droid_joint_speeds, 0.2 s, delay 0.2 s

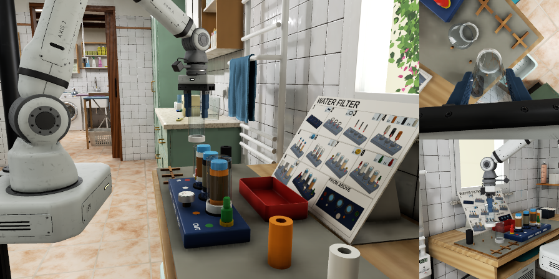R joints -35 12 112 0 56 -21, 425 259 208, 0 0 -100, -83 56 0, 51. Torso joints 455. Base. Camera 421 -761 309, 4 98 -18, 100 -4 0

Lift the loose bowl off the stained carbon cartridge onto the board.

[-0.04, 0.34, 0.12, -0.02, -0.43, 0.32, 0.62, 0.000, 0.000, 0.000, 0.00]
